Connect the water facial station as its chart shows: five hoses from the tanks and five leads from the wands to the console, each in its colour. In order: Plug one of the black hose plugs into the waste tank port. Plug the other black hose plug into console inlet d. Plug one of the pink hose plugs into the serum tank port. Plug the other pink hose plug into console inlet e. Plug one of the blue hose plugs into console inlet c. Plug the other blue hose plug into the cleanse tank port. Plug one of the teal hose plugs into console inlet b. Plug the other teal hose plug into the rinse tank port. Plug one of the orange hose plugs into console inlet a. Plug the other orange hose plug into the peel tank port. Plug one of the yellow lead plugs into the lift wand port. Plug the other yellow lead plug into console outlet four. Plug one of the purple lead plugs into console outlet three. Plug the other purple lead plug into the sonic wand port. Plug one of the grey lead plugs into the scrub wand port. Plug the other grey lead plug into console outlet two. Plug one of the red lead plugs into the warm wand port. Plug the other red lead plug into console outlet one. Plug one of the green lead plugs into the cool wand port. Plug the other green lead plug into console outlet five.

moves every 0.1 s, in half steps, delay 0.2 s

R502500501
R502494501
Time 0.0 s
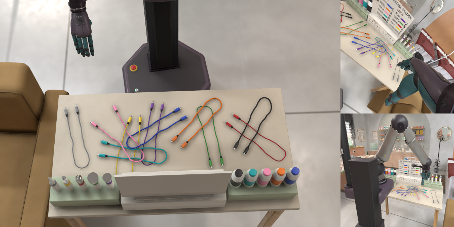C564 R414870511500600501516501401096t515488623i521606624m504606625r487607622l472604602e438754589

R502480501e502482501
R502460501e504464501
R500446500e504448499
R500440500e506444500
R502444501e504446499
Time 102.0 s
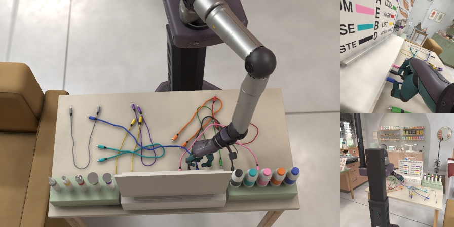C564 R521929403484592465402482498012t517527607i517566608m507543574r490541565l478540558e567803445

R373464576496564492500
R370470573498568495500
R368472572498570495500e384466467
R368480572498568495500e377474471
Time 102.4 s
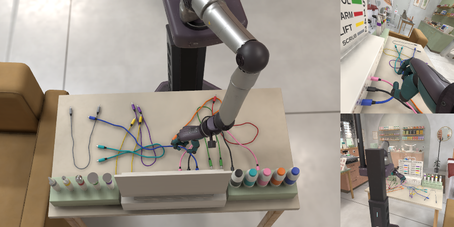C564 R504922416481593468404489527012t517528607i517566608m507543574r490541566l478539559e557793441

R368488572497568497500e373486476
R368498572497568497500e362496481
R369504570497568497500e358504488
R369512570497568497500
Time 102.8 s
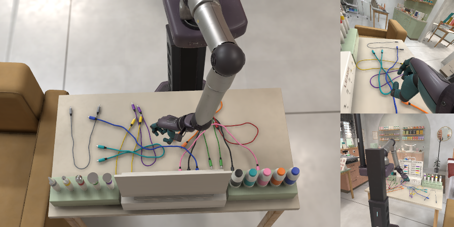C564 R481918429472593476423493563012t517528607i517566608m507543574r490541566l478539559e536788436

R369520570496568499500
R369528570494570498500
R369536570496568501500
R369542570496568501500e333548547
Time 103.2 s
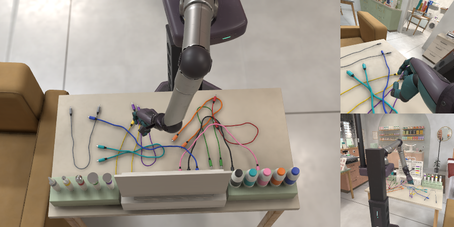C564 R459920440466593487454495589012t517528607i517566608m507543574r490541566l478539559e511789435

R373546572496566501500e329558564
R378546569494564500500e333560581
R386542564496558501500e351562591
R410532551496546501500e390554578
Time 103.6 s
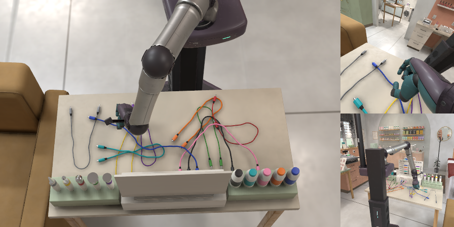C564 R436927453463593500493498600012t517528607i517566608m507543574r490541566l478539559e482798441

R436520537497532501500
R467510520497518501500
hold
hold
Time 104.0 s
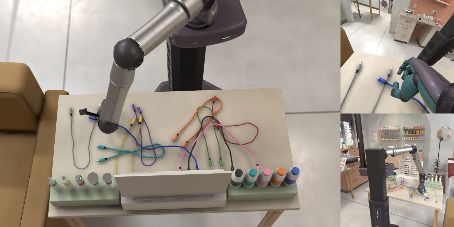C564 R419933462464593509523500597012t517528607i517566608m507543574r490541566l478539559e462807455

hold
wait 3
R506498502
hold
hold
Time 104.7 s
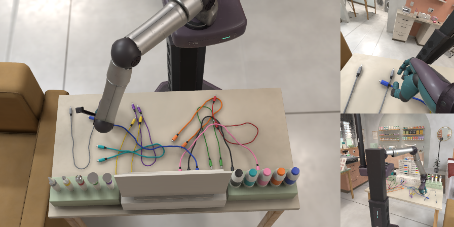C564 R417934463464593509526500597012t517528607i517566608m507543574r490541566l478539559e460808456

R501498503
hold
hold
R491506501498502495500
R479514499497502490500
